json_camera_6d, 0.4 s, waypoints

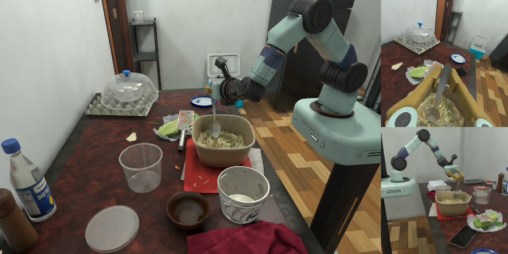R 72 -124 784, -34 -15 93, 94 -14 32, 12. Camera 1281, -1 -86 -51
{"arm": {"position": [0.072, -0.124, 0.784], "rotation": [-0.081, -0.979, -0.189, 0.937, -0.139, 0.319], "gripper": 0.012}}

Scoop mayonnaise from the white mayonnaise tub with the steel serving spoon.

{"arm": {"position": [0.071, -0.133, 0.773], "rotation": [-0.110, -0.981, -0.162, 0.919, -0.163, 0.360], "gripper": 0.000}}
